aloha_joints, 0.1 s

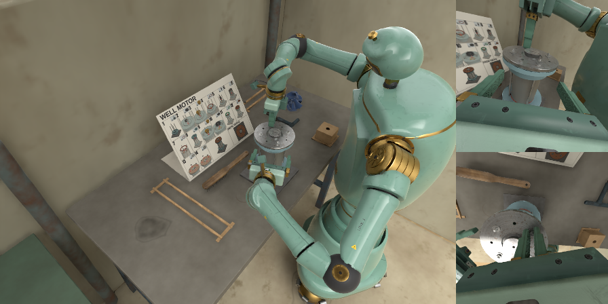R joints 109 17 -85 103 -119 118 54, 430 -23 237, 0 0 -100, -13 -99 0, 9. L joints 36 58 -37 116 153 -61 122, 407 120 199, -3 -99 -14, -100 3 0, 108. Torso joints 279. Base. Camera 374 871 952, 18 -69 -70, -97 -24 -1
[0.629, 1.013, -0.638, 2.032, 2.663, -1.069, 2.121, 0.98, 1.906, 0.302, -1.476, 1.800, -2.084, 2.064, 0.943, 0.08, 0.279, 0.000, 0.000, 0.000]

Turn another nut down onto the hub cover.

[0.628, 1.013, -0.638, 2.032, 2.663, -1.068, 2.121, 0.98, 1.869, 0.297, -1.435, 1.800, -2.142, 2.120, 1.355, 0.06, 0.279, 0.000, 0.000, 0.000]
